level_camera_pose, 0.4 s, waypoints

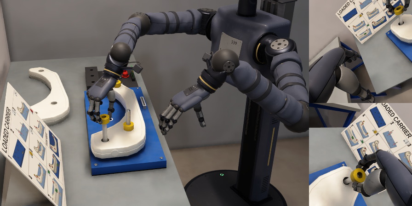R -164 733 1263, 4 100 -5, -69 -1 -72, 32, tips 15 25 124, 24 72 126, 6 72 126, -10 42 58, -22 41 53. L 86 646 1068, 0 100 0, 98 0 18, 96, tips 15 12 123, 21 -106 124, 4 -106 125, -13 -107 122, -28 -104 102. Base. Camera 903, 0 47 88, 100 -1 0
R459683566504600495431499428032t500500500i500500500m500500500r500500500l500500500 L522662517500600500598500518096t500500500i500500500m500500500r500500500l500500500 B500500500

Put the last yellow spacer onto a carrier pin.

R459694566504600495431499428029t500502500i500499500m501499500r500500505l501498503
